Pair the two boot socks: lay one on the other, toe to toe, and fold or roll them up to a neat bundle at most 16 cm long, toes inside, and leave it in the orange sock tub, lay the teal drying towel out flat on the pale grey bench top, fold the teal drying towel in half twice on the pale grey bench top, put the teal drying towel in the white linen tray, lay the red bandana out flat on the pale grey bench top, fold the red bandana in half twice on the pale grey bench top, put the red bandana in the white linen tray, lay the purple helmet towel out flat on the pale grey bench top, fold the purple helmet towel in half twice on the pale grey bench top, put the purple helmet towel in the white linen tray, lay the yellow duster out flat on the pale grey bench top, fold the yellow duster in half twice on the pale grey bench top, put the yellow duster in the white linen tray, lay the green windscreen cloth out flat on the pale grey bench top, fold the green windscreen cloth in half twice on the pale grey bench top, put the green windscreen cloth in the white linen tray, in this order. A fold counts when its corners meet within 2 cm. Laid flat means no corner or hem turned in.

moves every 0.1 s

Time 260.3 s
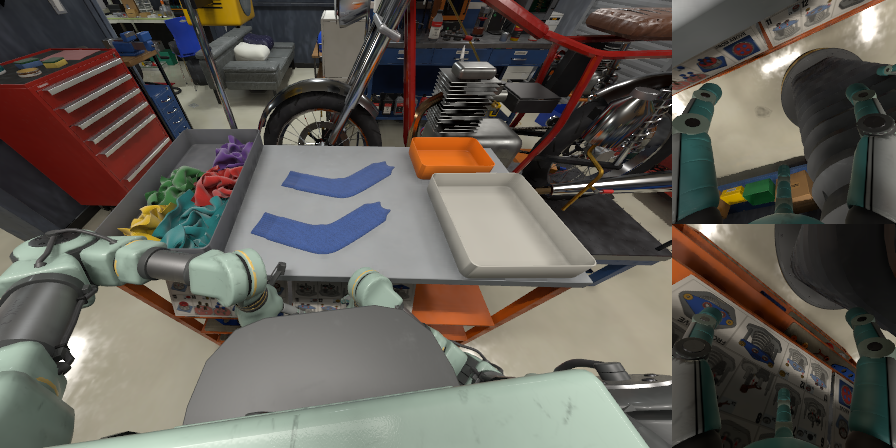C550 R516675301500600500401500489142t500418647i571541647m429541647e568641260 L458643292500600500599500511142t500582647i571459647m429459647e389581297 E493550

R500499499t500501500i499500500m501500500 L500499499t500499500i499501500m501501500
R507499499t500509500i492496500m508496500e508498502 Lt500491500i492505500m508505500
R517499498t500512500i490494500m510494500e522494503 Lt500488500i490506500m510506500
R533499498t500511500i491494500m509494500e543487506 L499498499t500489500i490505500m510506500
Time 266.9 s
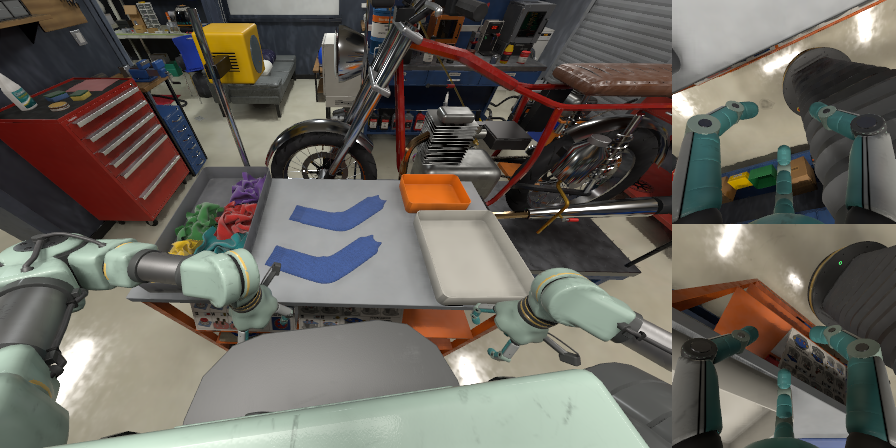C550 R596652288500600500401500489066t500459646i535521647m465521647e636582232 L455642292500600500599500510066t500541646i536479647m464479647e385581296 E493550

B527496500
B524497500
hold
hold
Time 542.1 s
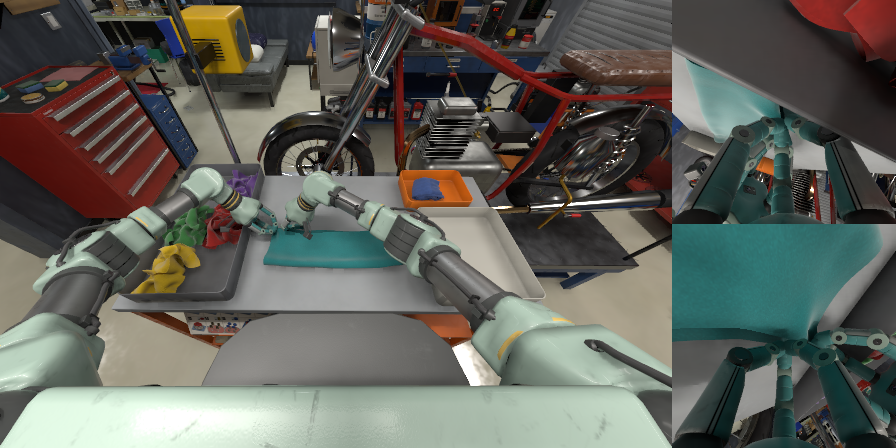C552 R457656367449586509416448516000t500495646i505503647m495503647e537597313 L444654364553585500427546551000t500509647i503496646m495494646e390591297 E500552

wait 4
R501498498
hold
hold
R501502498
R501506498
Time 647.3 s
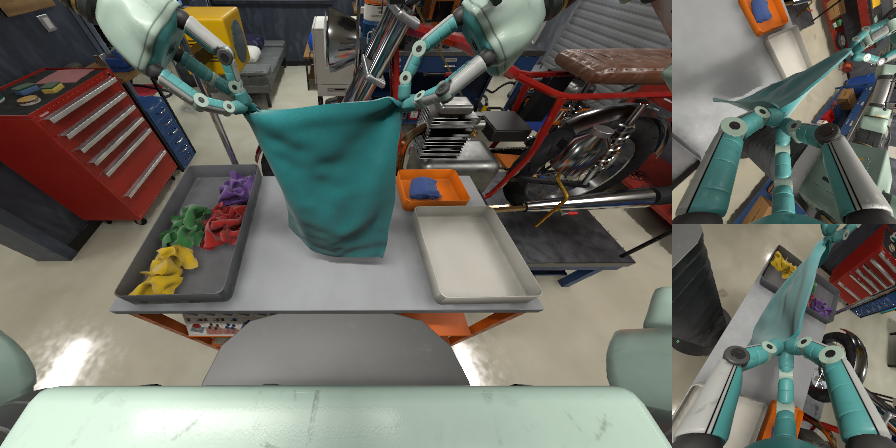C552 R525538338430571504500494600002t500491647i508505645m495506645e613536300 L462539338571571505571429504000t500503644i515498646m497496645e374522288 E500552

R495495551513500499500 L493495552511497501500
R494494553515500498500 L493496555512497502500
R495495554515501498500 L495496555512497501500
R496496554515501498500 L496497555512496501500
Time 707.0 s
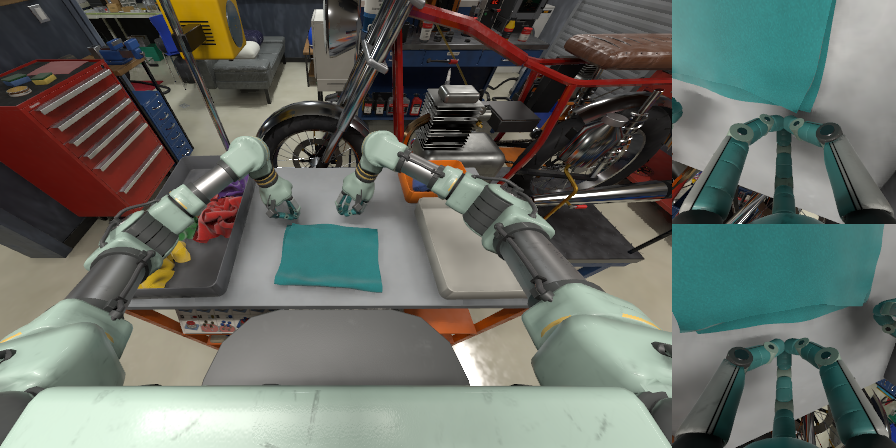C552 R505635367468595500424475560000t500493647i507504647m494504647e574582317 L463638366528596501419524447000t500506646i506496646m494496646e405590308 E500552

R474503493508478503500t500513493i485491490m517490489 L506503491506520499500m514508491
R474504493508478503500 L506502491506520499500i486508491
R475505493508478503500 L506502491506520499500
R477507493508478502500 L505503491506520499500
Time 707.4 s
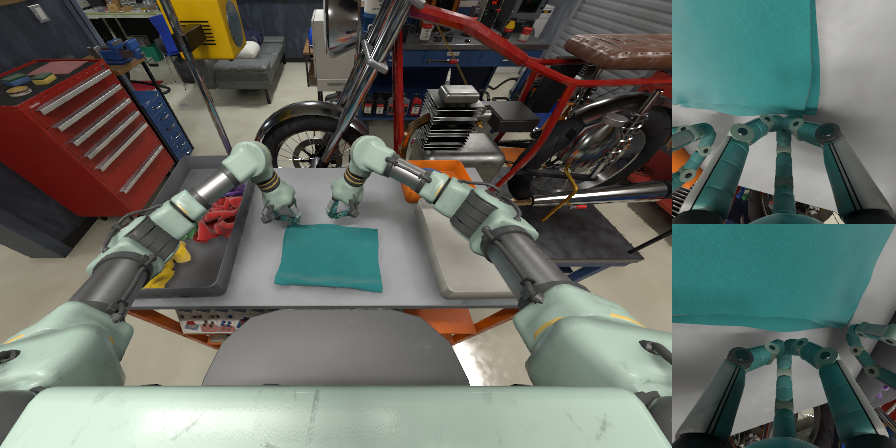C552 R496637365465594500413468536000t500494647i506504647m495504647e569585318 L465640363529596501409528468000t500506646i506496647m494496646e405593307 E500552

R480509494509478502500 L504504492506520499500e505511496
R483510495509478502500 L504505493506520499500
R489514497508479502500 L503509495505518499500
R493518497506482502500 L502512496505515499500
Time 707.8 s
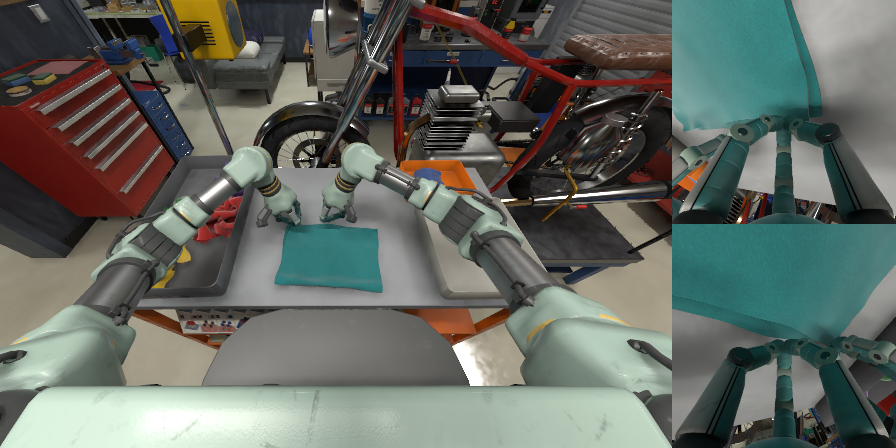C552 R490641364464593500407464511000t500494647i506504647m495504647e564589317 L467642361530595501405530491000t500506646i506496647m494496646e406596305 E500552

R497520498504488502500 L501515497503510499500
R499519498 L501515498
R500513498
L501505498
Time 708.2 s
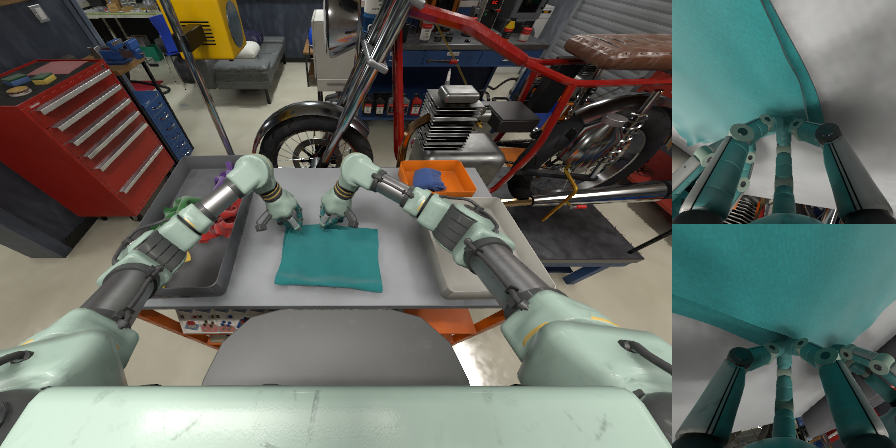C552 R489647364462593499407462500000t500494647i506504647m495504647e562593315 L467647361531595500405531500000t500506646i506496647m494496646e406599304 E500552

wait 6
R501499499
hold
hold
R501499499
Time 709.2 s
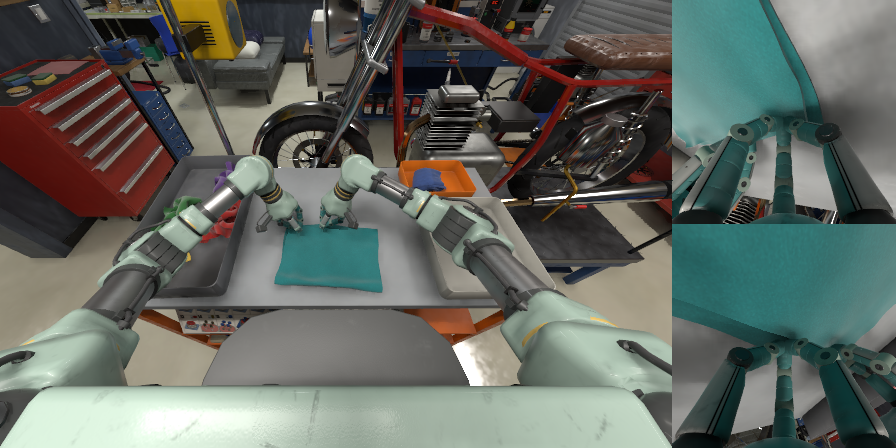C552 R489648364462592499408462500000t500494647i506504647m495504647e562593315 L467647361531595500405531500000t500506646i506496647m494496647e406600303 E500552

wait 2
R501500499
L501499500
R501501499 L499500499
L498500499
L496500498
L495500498
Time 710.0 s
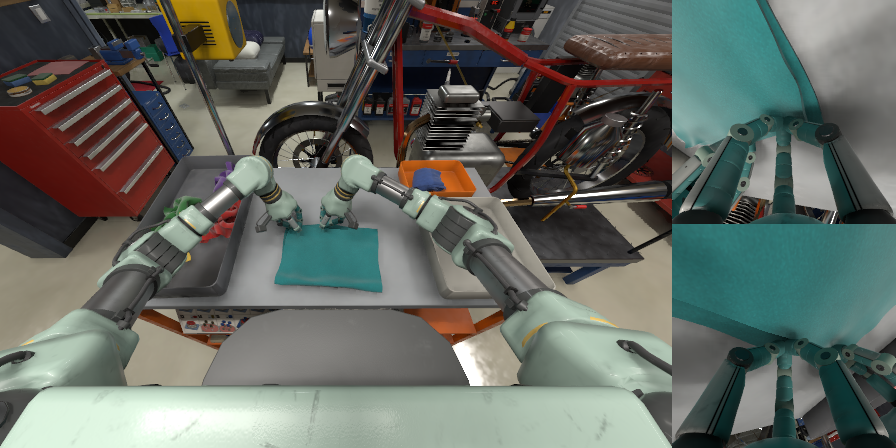C552 R489648364462592499408462500000t500494646i506504647m495504647e562593315 L466647361531595500405531500000t500506646i506496647m494496647e406600303 E500552

L494500498
L493499498
L494499498
hold
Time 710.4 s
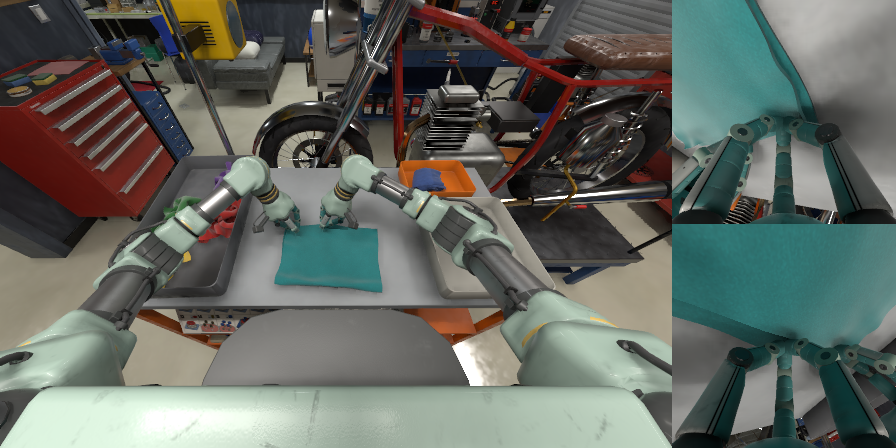C552 R489648364462592499408462500000t500494646i506504647m495504647e562593315 L464647360531595500405531500000t500506646i506496647m494496647e405600303 E500552

hold
L500499499
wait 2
R501498499 L500497499
R501496498 L500494499
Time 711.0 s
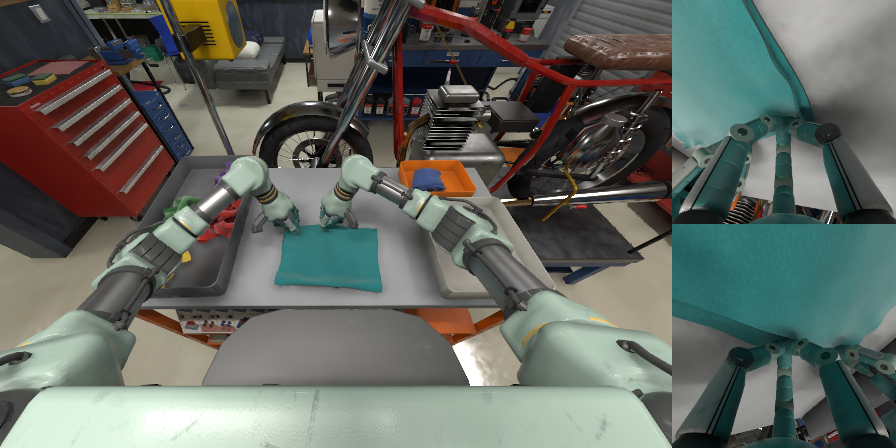C552 R489648364462592499408462500000t500494646i506504647m495504647e562593315 L464647360531595500405531500000t500506646i506496647m494496647e404600303 E500552

R501494499501496500500 L500493500
R501493499502492501500 L502493500
R502493500503486502500 L504494500
R502495499504483502500 L506496500
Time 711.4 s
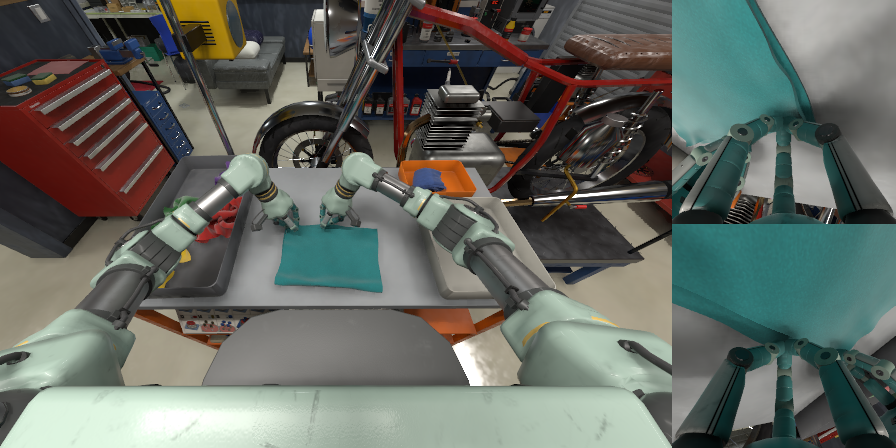C552 R490647364461592497408461490000t500494647i506504647m495504647e562593315 L464646361531595500405531500000t500506646i506496647m494496647e404599303 E500552

R503496500504480503500 L508497500
R502498500504480502500 L507499501
R502501500503484502500 L506502500
R502504499502489501500 L503504500
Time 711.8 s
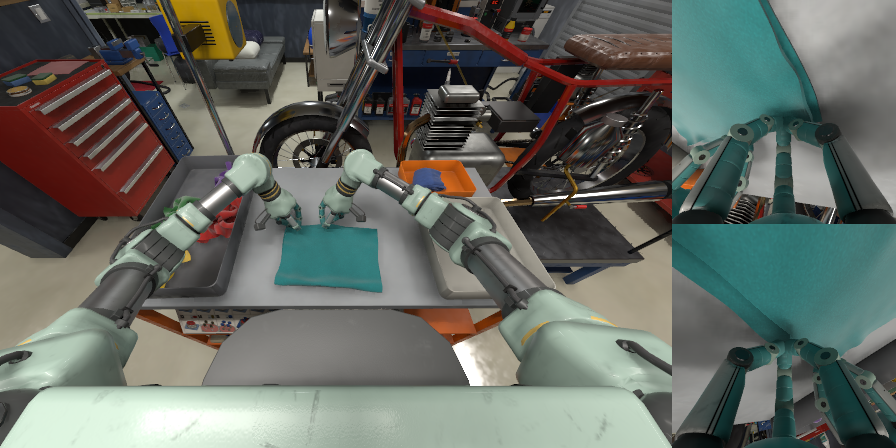C552 R490647364460591493414460470000t500494647i506504647m495504647e561592316 L466646361531595500405531500000t500506646i506496647m494496647e406599304 E500552

R502506499 L501506499
R501505499 L500505499
R500503499
hold
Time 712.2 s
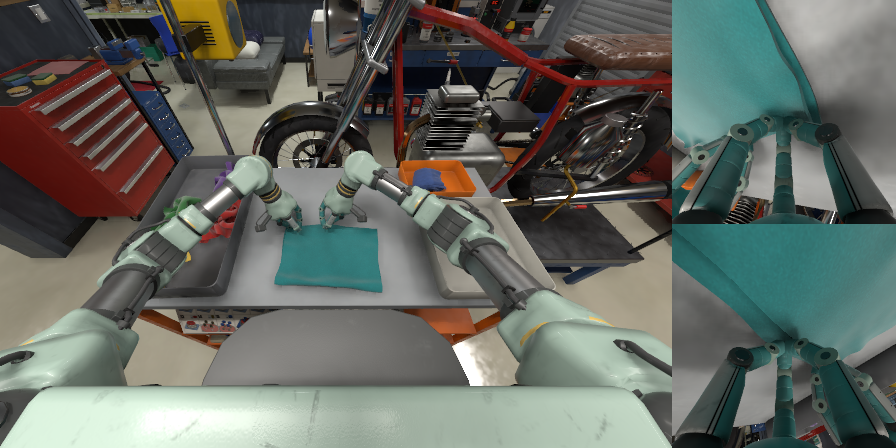C552 R490648365460591492415460467000t500494646i506504647m495504647e560593316 L466648361532595500405532500000t500506646i506496647m494496647e406600304 E500552

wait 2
L500500499
L498500498
L497500498
L495500498
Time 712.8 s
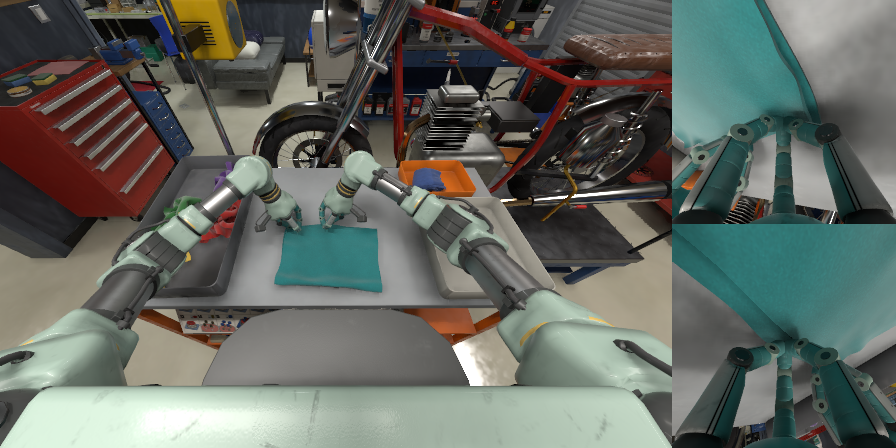C552 R490648365460591492415460467000t500494646i506504647m495504647e559593316 L466648361532595500405532500000t500506646i506496647m494496647e406600304 E500552

L494499498
L493499498
L493499498
L493500498
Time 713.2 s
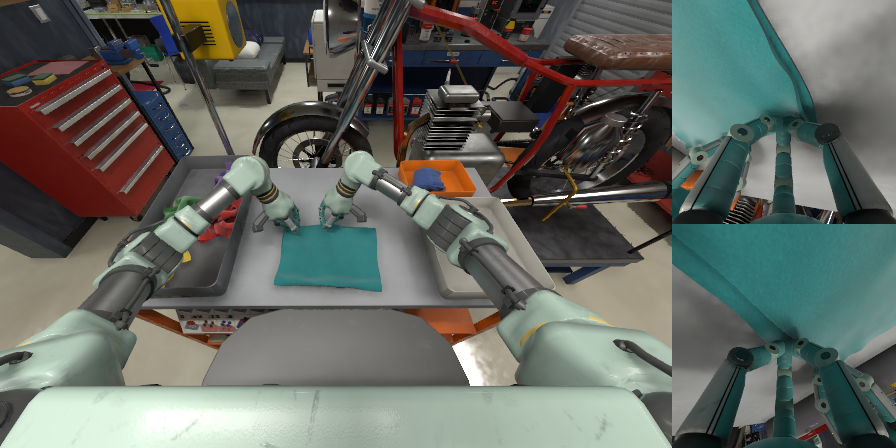C552 R490648365460591492415460467000t500494646i506504647m495504647e559593316 L464648361532595500405532500000t500505646i506496647m494496647e405599303 E500552

hold
L496500499
L498499499
hold
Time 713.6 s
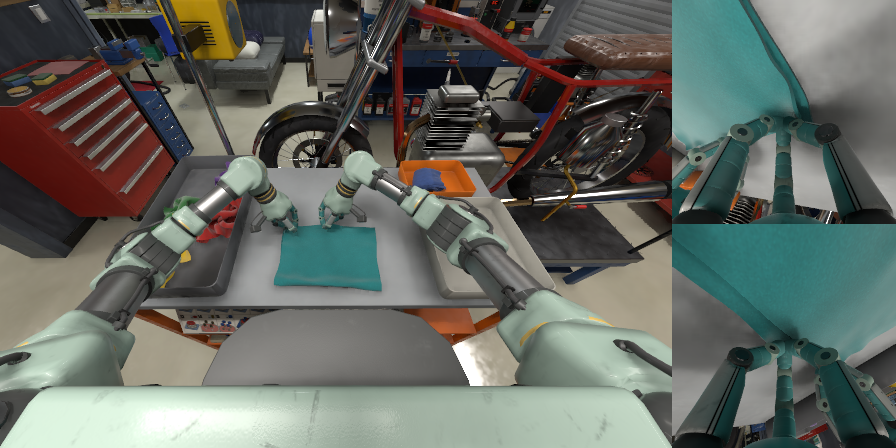C552 R490648365460591492415460467000t500494646i506504647m495504647e559593316 L462648361532595500405532500000t500505646i506496647m494496647e404599302 E500552

hold
R501493498 L500492499
R501486498 L500485498
R501479498 L500478498
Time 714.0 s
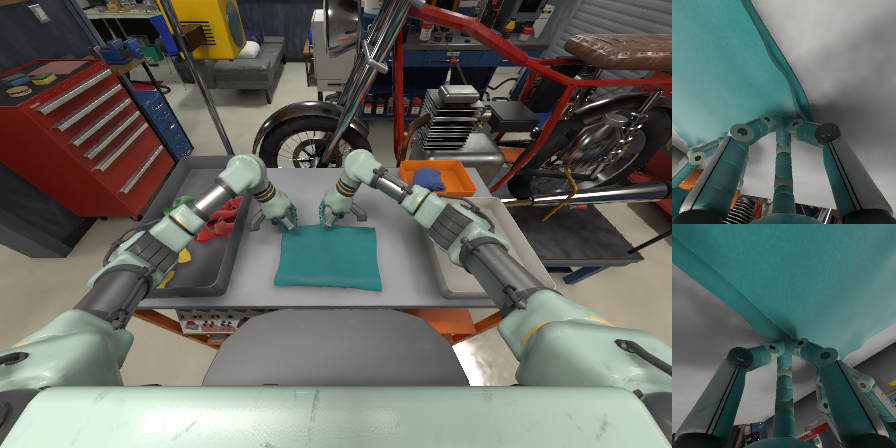C552 R490646364460591492415460467000t500494647i506504647m495504647e560593316 L462645361531595500405531500000t500506646i506496647m494496647e403599302 E500552

R501477497 L501477498
R501483497 L501482498
R502490498
R501496498
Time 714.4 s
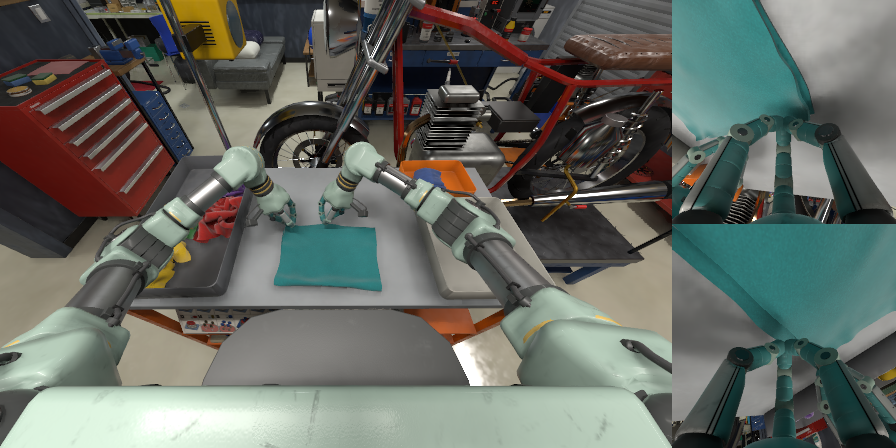C552 R490642364460591492414460467000t500494647i506504647m495504647e562590317 L462640360531595500405531500000t500506646i506496647m494496647e402595304 E500552

hold
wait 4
L502498499
hold
hold
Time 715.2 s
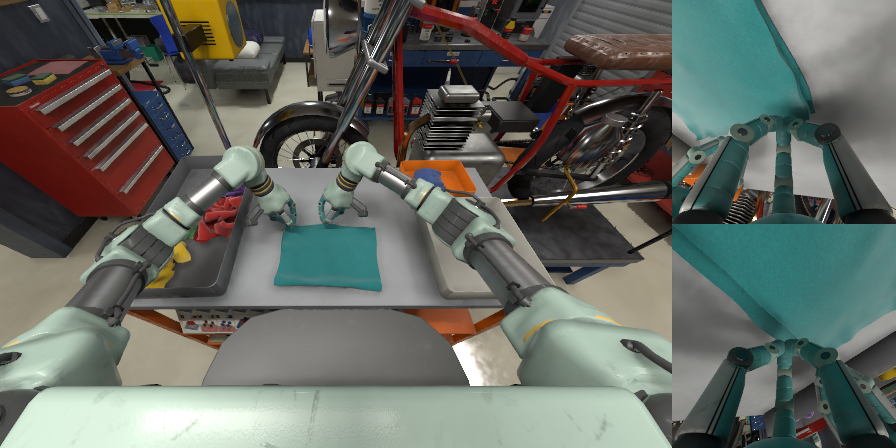C552 R490641364460591492415460467000t500494647i506504647m495504647e562590317 L462640360531595500405531500000t500506646i506496647m494496647e402595304 E500552

L501499499
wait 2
R501496496500504499500t500506497i491495494m510494493 L498496498500498500500t500493495i489507492m511507492
R502493493499508497500t500480503i514508502m486507502 L495492497499495501500t500505499i501500497m499500497
R502490490498514495500t500454503i536520503m458523502 L491488495498492501500t500518500i515492500m485492500
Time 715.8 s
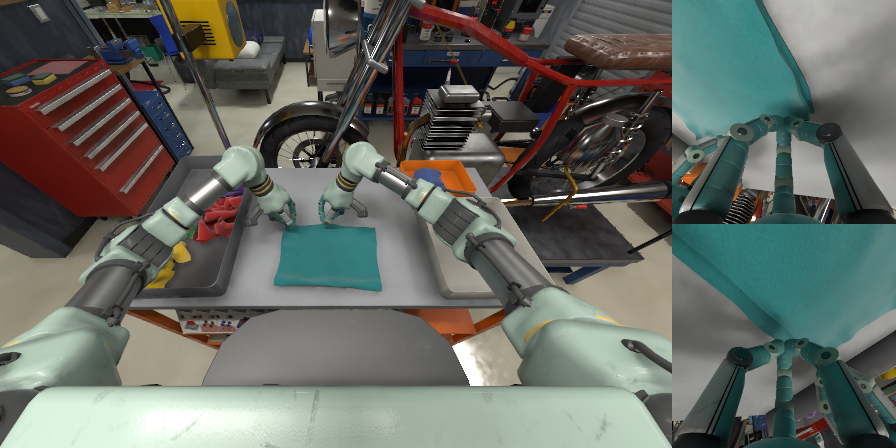C552 R490641364460592493414460469000t500493647i506504647m494504647e562590317 L462640360531595500405531499000t500507646i506496646m494496646e401595304 E500552

R502489486497518493500t500444500i548528501m453527501 L488485492497489501500t500521501i520489501m480488501
R503489484496521492500t500459497i540523498m460523497 L486484489496488501500t500519501
R503490483496522491500t500480496 L485484486496488501500m490494501e486491495
R503492482496522491500 L484484484496487501500t500504500i504497500e484492493
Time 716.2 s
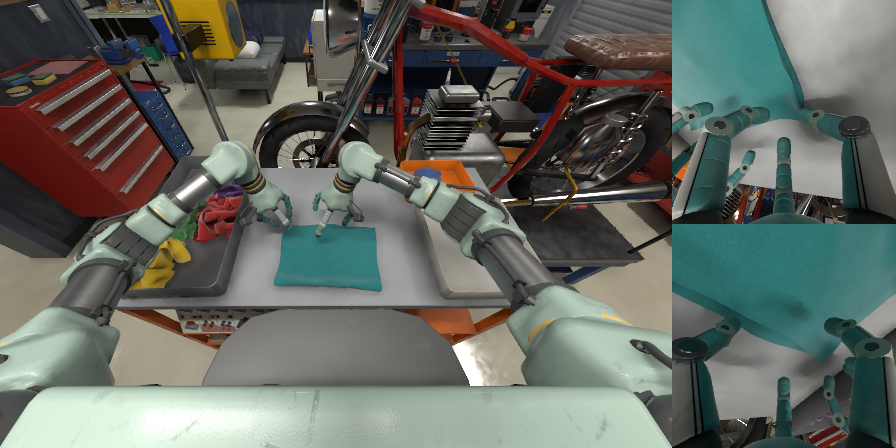C552 R491638359468595497406467491109t500436647i553531648m447530647e565587318 L457635358530595501406530485042t500529647i525486647m475486647e396591302 E500552

R503494482496522491500 L484485483496487501500
R504496481496522491500 L484486482496487501500
R503497481496522491500 L484486480496487501500
R503497480496522491500 L484485478496488501500
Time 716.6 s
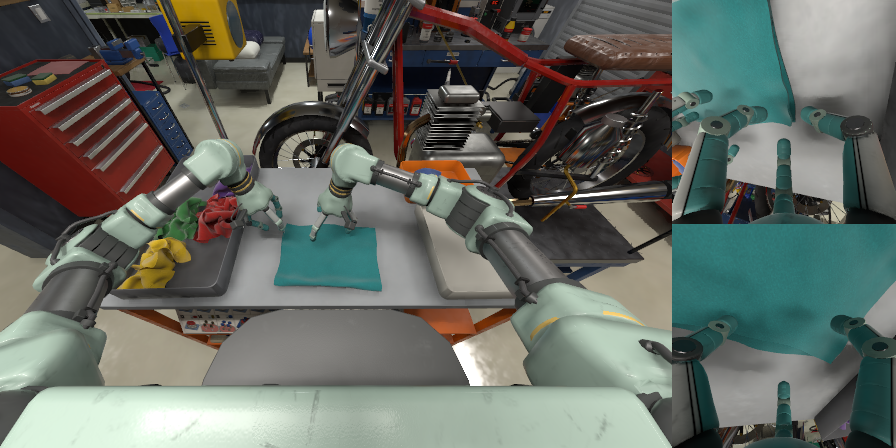C552 R492637354477597500404477516115t500435646i557533647m443532646e566583319 L452631352529596501409528470044t500530647i526485647m474485647e389589299 E500552

R503498480496521492500 L484484476495487501500
R503499479496522492500 L484484474495486500500
R502501479497522492500 L484485470495485500500
R502504479497523492500e492495503 L484486464495484499500
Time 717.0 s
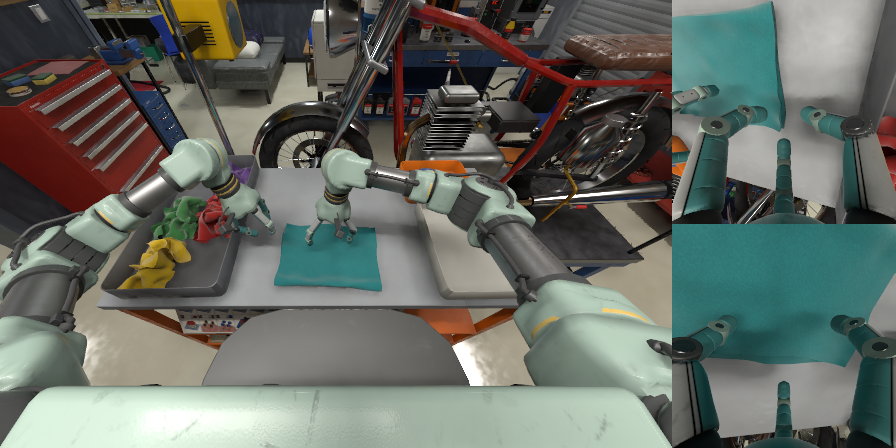C552 R493637348485599500408486537115t500435646i557533647m443533646e566579321 L447627346528596501413526457044t500530647i526485647m474485647e381584294 E500552

R500507478498523492500 L485487458494483498500
R500511477498523493500 L485487452494482498500
R499512477499522493500 L485488449494482498500
R500512480499518494500 L487490454495485498500
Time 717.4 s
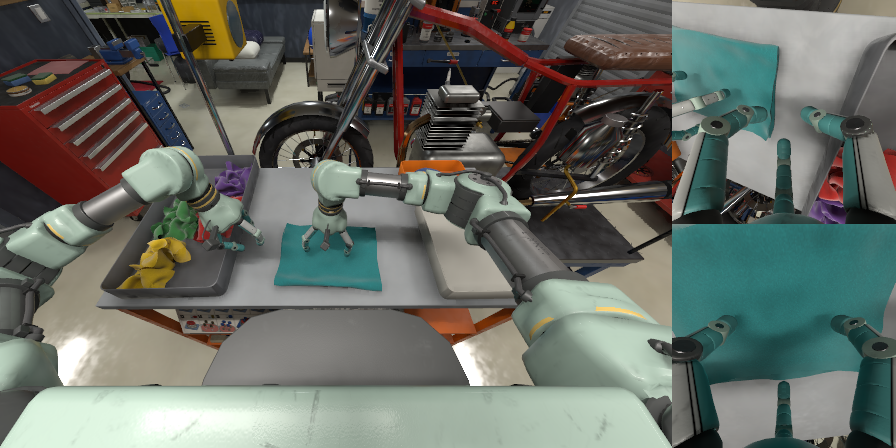C552 R493640340495600501422496562115t500435646i557533647m443533646e563577321 L441623331530595501426524438044t500530647i526485647m474485647e371579284 E500552

R500509483499514495500 L491492463496489499500
R501505489 L496495478497494499500
R501502494499504499500 L499497489498497500500
hold
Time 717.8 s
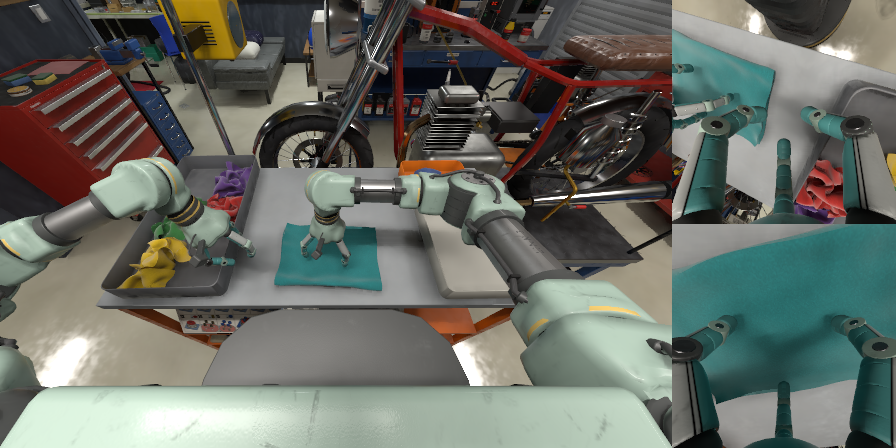C552 R493643337500600500430500571115t500435646i557533647m443533646e561577322 L438621322531595501433522430044t500530647i526485647m474485647e366575278 E500552

hold
hold
hold
R501504498
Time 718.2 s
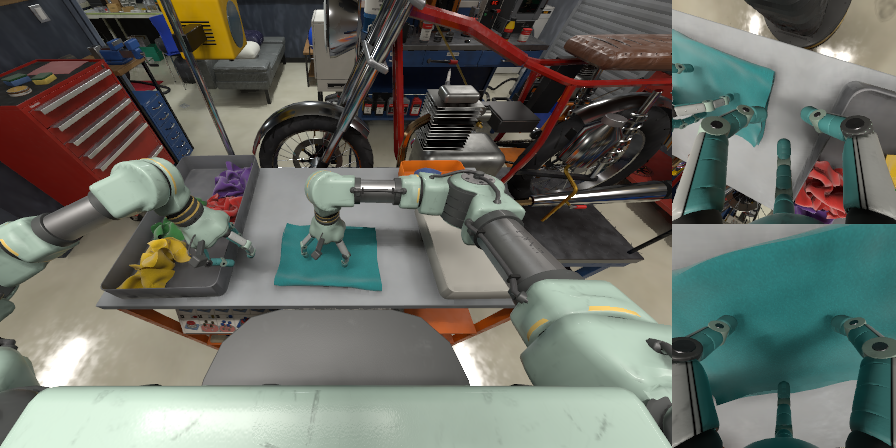C552 R493643336500600500430500572115t500435646i557533647m443533646e561577322 L438621321531595500433522429044t500530647i526485647m474485647e366575277 E500552

R501509498
R501514499 L501498499
R500514499
hold
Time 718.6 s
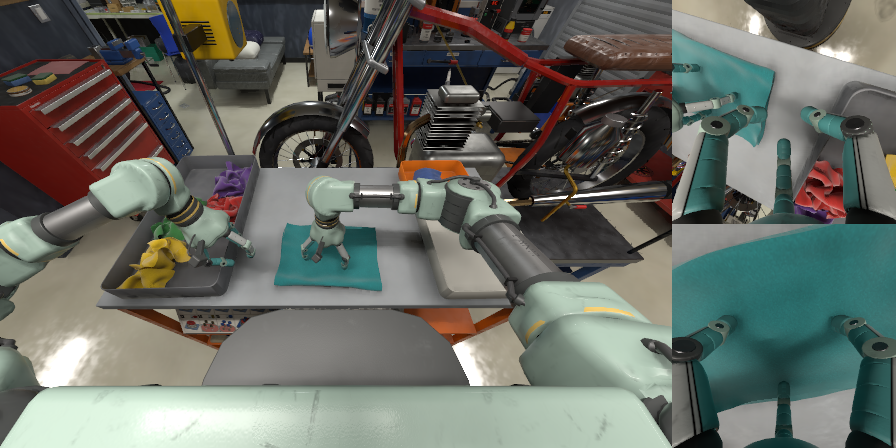C552 R493647336500600500430500571115t500435646i557533647m443532646e561580321 L438621321531595500433522429044t500530647i526485647m474485647e366575277 E500552

hold
R501501499
Rm500501501
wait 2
R501500499500497500500
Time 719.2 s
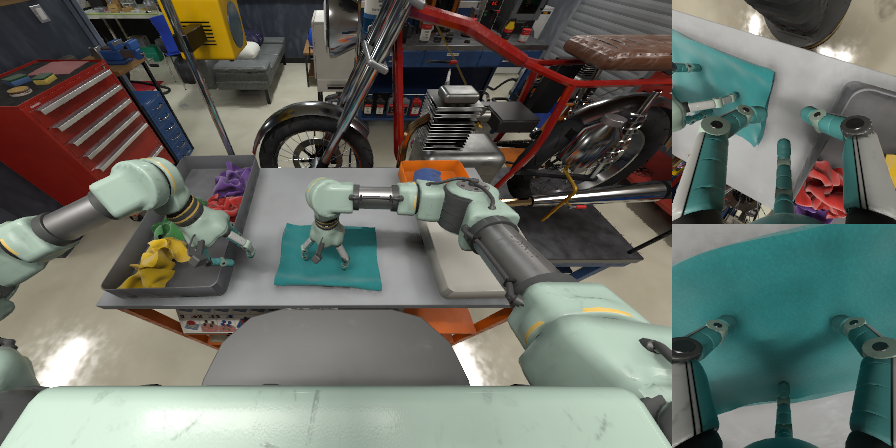C552 R492648337499600500430500571115t500434646i557532646m443532647e561581321 L438621322531595500433522429044t500530647i526485647m474485647e366575278 E500552

R502500500500493500500
R502500501500487500500i501501500
R502500502500483500500
R503500502500481500500t500500501m501501500
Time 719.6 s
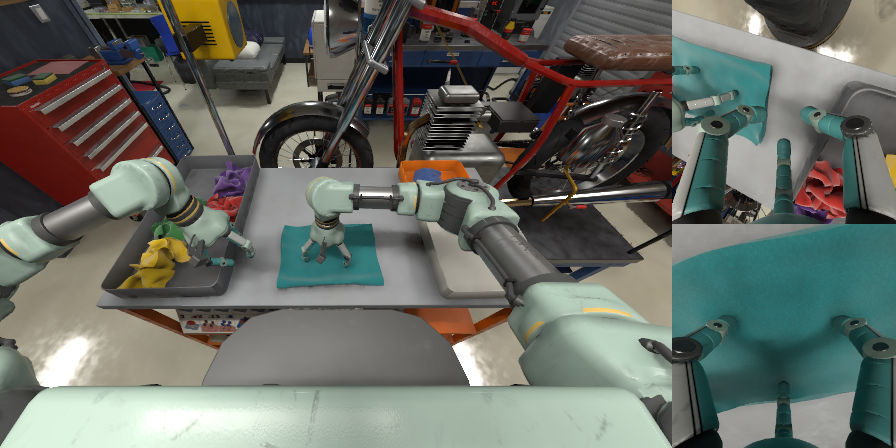C552 R493648337500600500421500561116t500434646i557534646m443533647e561581321 L438621322531595500433522429044t500530647i526485647m474485647e366575278 E500552

R503500502500480500500
R503500502500479500500
R502500502500479500500i500499500
R502500503500479500500
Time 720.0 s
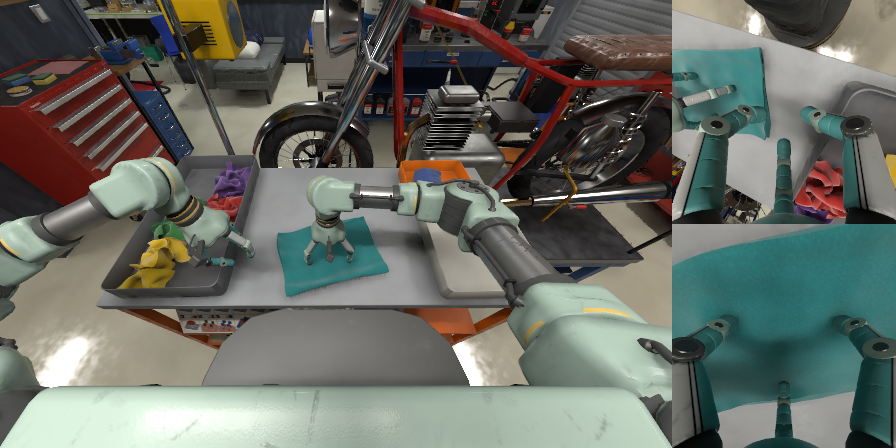C552 R493648338500600500409500542116t500434647i557534646m443533647e561582321 L438621322531595500433522429044t500530647i526485647m474485647e366575278 E500552

R502500503500479500500e498508497
R503500502500479500500
R503501502500479500500
R503501502500479500500t500501500m501501500
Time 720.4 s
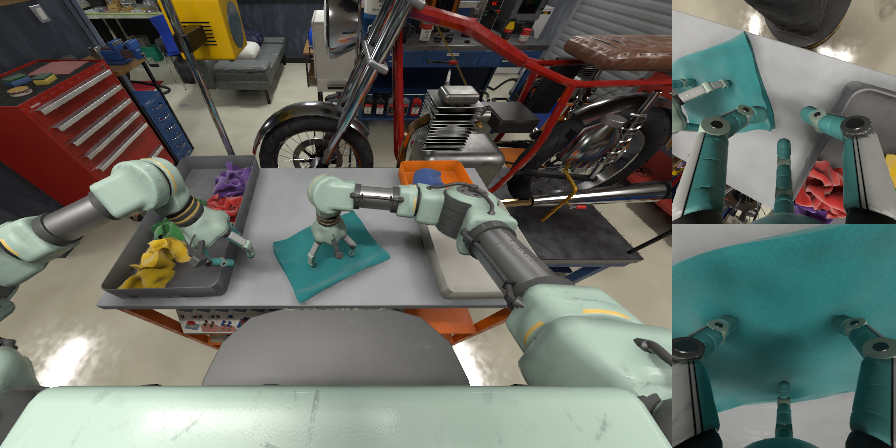C552 R494648339500600500402500521116t500434647i557533646m443533647e561584320 L438621321531595500433522429044t500530647i526485647m474485647e366575278 E500552

R503501503500479500500t500501499i500499501
R503500503500479500500
R502500503500479500500t500500499
R502500502500479500500i500498500
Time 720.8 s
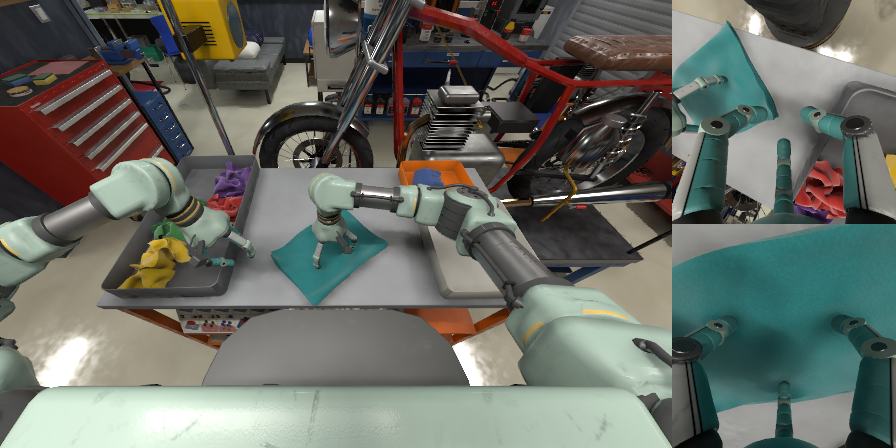C552 R494648341500600500400500498115t500435646i557534647m443533647e561584320 L438621322531595500433522429044t500530647i526485647m474485647e366575278 E500552

R503500502500479500500
R503500502500479500500
R504500502500479500500
R503500502500479500500t500499501
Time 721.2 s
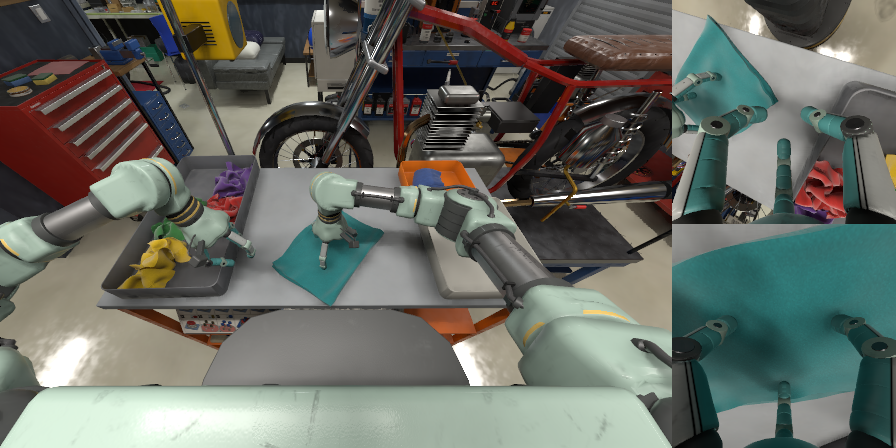C552 R494648342499600500403499478115t500435646i557533647m443533647e561585319 L438621321531595500433522429044t500530647i526485647m474485647e366575278 E500552

R503500502500479500500
R503500502500479500500
R503500502500479500500
R503500502500479500500
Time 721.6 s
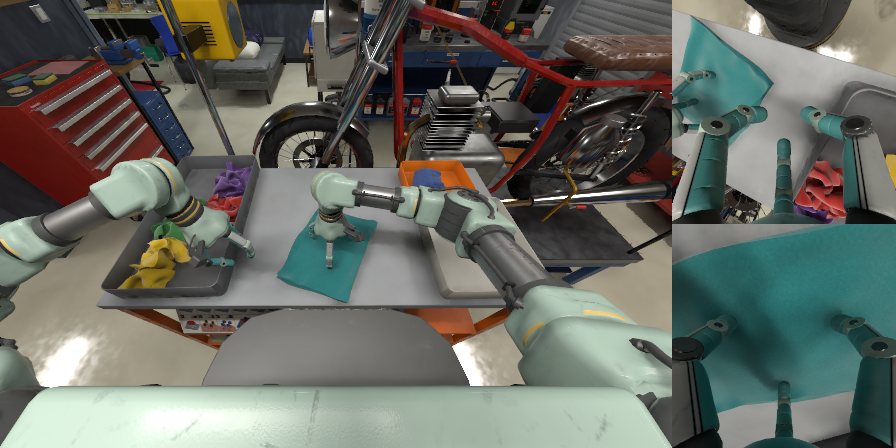C552 R495648343499600499411499454116t500434647i557532647m443533647e561586319 L438621321531595500433522429044t500530647i526485647m474485647e366575278 E500552

R503500502500479500500
R502500503500479500500m500501500e497507497
R502500503500480500500i499500500
R502500502500483500500m499500500
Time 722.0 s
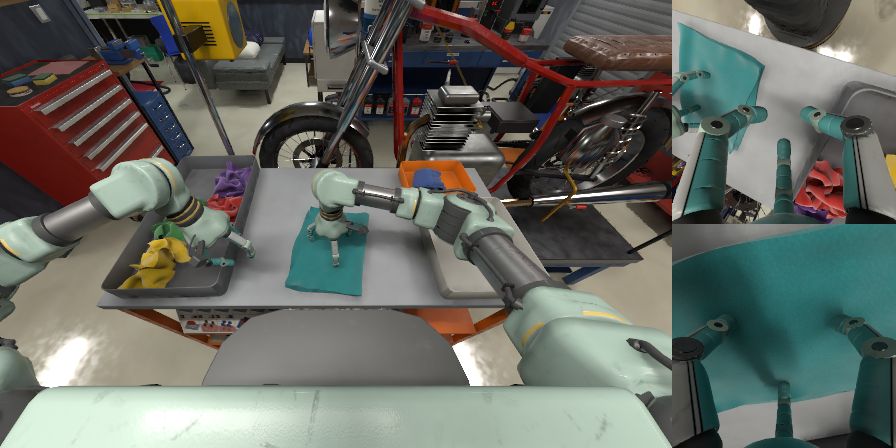C552 R495648344500600499424499435116t500434647i557533647m443533647e561587318 L438621321531595500433522429044t500530647i526485647m474485647e366575278 E500552

R502500501500486500500t500501500 L501499499
hold
Rm501501500
hold
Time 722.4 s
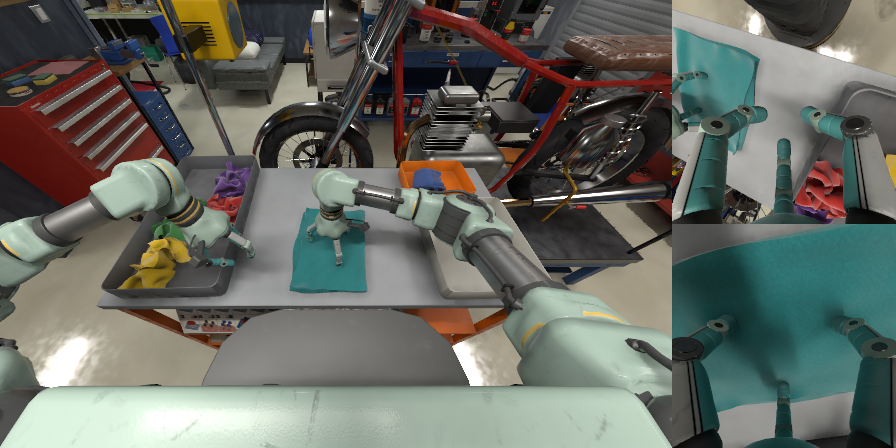C552 R495648345500600499430499428115t500435647i556533647m443533647e561588318 L438621321531595500433522429044t500530647i526485647m474485647e366575278 E500552

Ri501499500
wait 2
R502490498t500508500i493496500m508496500 L510502497502500501500t500503500i503499500m497498500
R503480497500500500500t500512500i490494500m511494500 L518506495504499503500e510513510
R505473495500506500500i490494500m511494500 L525509493505499504500
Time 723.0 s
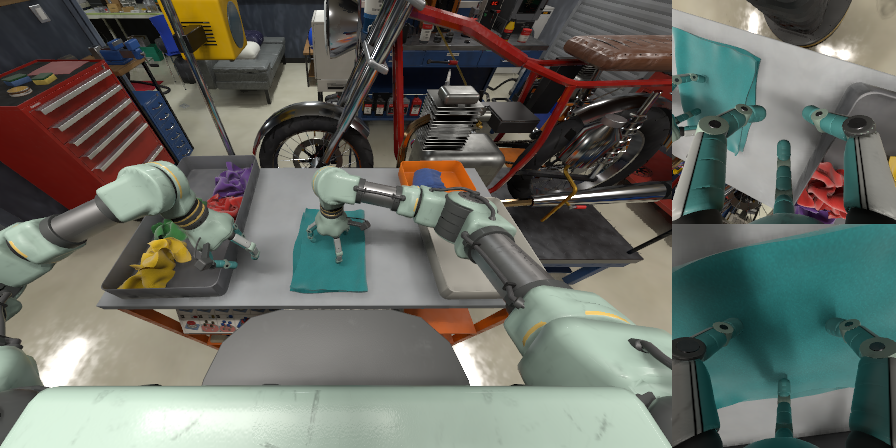C552 R496645344500600499430499428098t500443647i550529647m450529646e561586319 L441623321529596503433522430049t500533647i528484647m472484647e367576278 E500552

R507473493500512501500t500507500i490494500m510494500 L525510492505499505500
R510477490501518502500i490494500m510494500 L522508492504500504500
R512481487501521503500t500503500i490494500m510494500 L518507492503500503500
R514485485500522503500t500506500i490494500m510494500 L515505494502501503500
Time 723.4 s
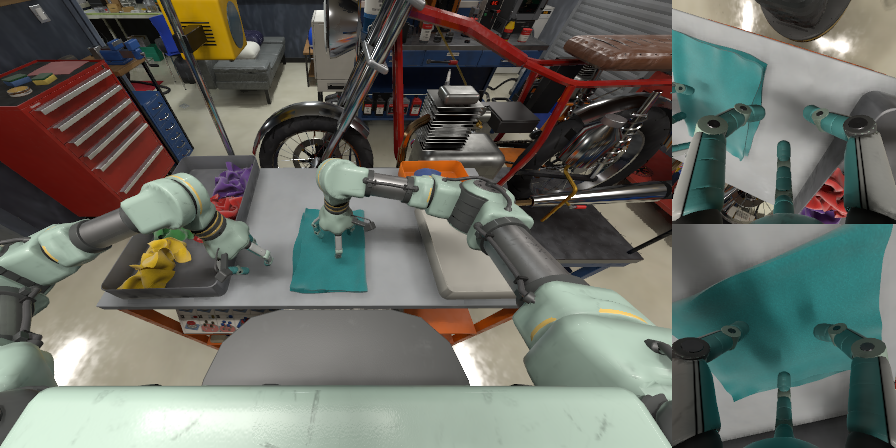C552 R498638341497600501418498443078t500448647i539522647m462522647e566581320 L448626319525597507432523430051t500533647i529484647m471483647e371581283 E500552

R515487484500523503500t500508500i489494500m510494500 L512504495502500503500
R516489484500523503500t500511500i495498500m504497500 L512504496502500503500
R518490483500523503500t500512500i495498500m504497500 L511504496502500503500
R518492482500523504500t500505500i499499500m501499500e524498494 L510503496
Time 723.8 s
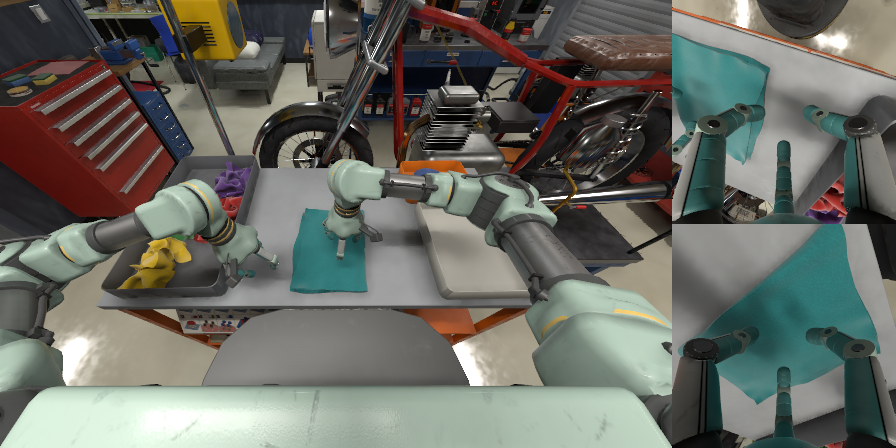C552 R503635336494600502406495466058t500461647i531518647m468518647e574577320 L451628318522597509431522431051t500533647i529484647m471483647e374583286 E500552

R517493481500523504500t500508498i487492496m513493496 L509503495502501503500
R516495481500523503500t500504500i498499500m503499500 L509503495502500503500
R515496481500523503500t500508498i493496498m507496498 L510504495502500503500
R514498481500522503500t500515496i486492495m514492495 L511504496501500503500
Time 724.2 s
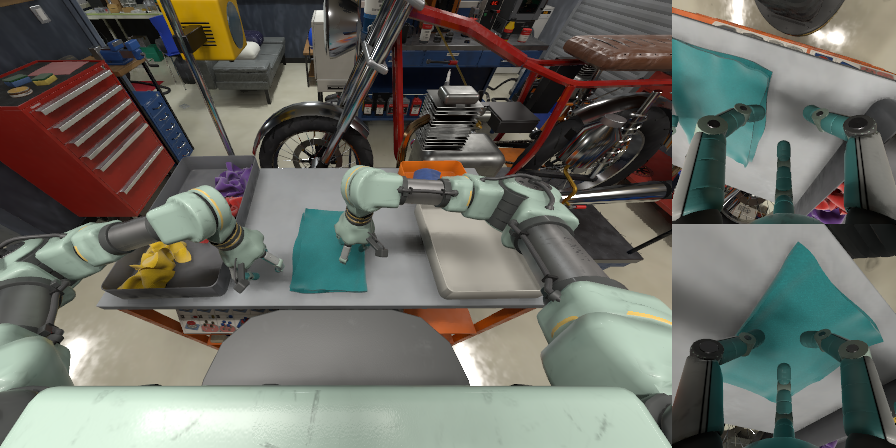C552 R508633330491600504401492492043t500468646i524514645m476514645e581576318 L453629317519598511430521432051t500533647i529484647m471483647e376584289 E500552

R514499482500523503500t500500501i503502501m497502501 L511505496
R513499482499523502500t500496502i507504502 L512505496500501503500
R512499482499523502500 L512505495
R511500481499523502500 L513505495500501503500
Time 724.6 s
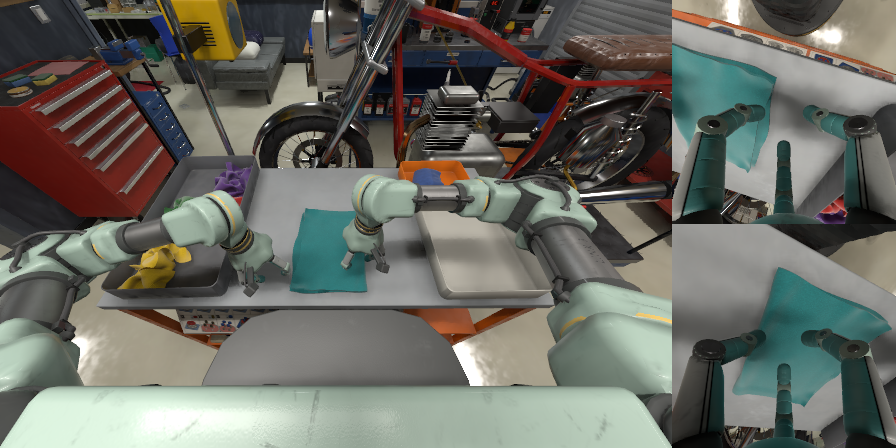C552 R511633326490599506402489514047t500468647i527516646m473516646e587575316 L456631316517598510429519432051t500533647i529484647m471483647e380585292 E500552

R511501481499523502500t500499500 L513506494
R511501481499523502500 L513506494500501502500
R512501481499523502500e511502494 L514506494500501502500
R511502480499522502500e510504494 L513506494500501503500
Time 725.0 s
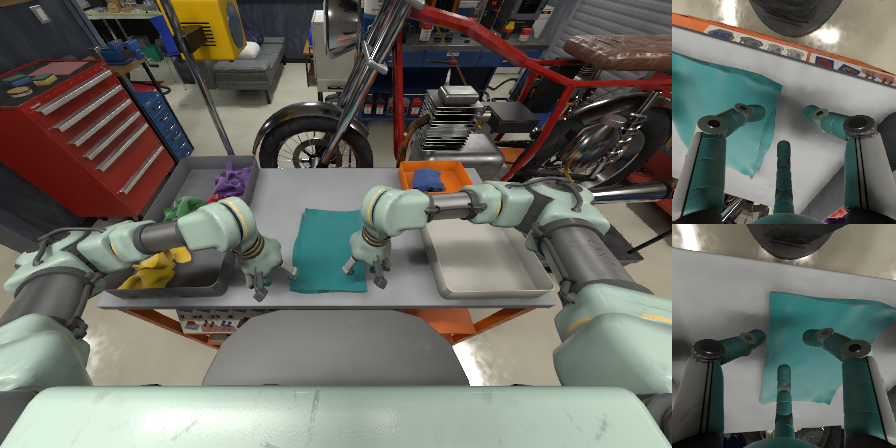C552 R515634319489599508410487542050t500467647i528516646m472516646e590574314 L461634314514598510428517433051t500533647i529484647m471483647e384587296 E500552

R511503479499523502500 L513506494500501503500
R510504479499523502500 L513507494
R508505479499522502500 L512506494500501502500
R507505482499519501500 L510505494500501502500
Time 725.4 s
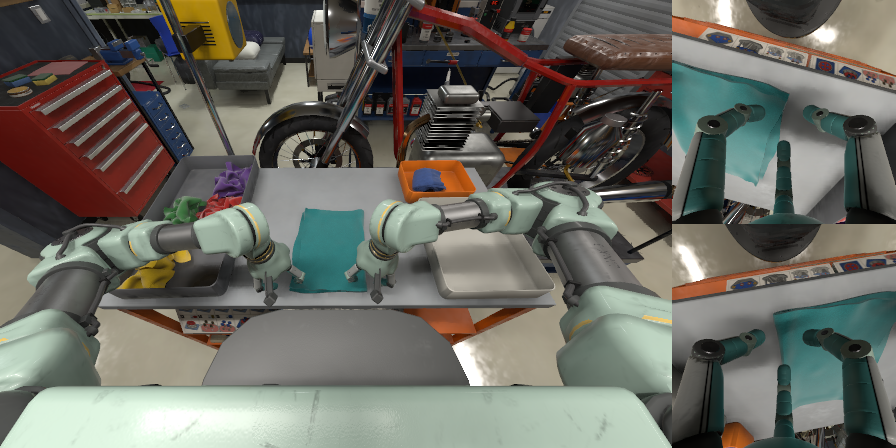C552 R518636312489599510424486563050t500467647i528516646m472516646e593575313 L465636312511599510427515433051t500533647i529484647m471483647e389589299 E500552

R505505486499514501500 L508504495
R504503491499509501500
R502501495 L503500498
hold
